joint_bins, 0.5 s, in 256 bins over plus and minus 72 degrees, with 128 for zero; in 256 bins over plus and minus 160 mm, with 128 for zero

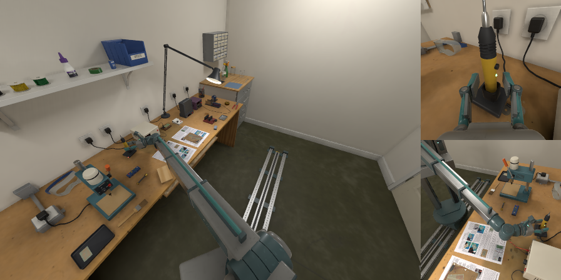R joints -17 79 267 222 83 -62 83, 976 496 74, 16 97 -20, 99 -16 0, 48. Torso joints 578. Base. Camera 35 143 816, 72 -24 -66, -32 -95 0

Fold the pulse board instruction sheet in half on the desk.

133 129 119 120 127 123 128 127 128 128 128 128
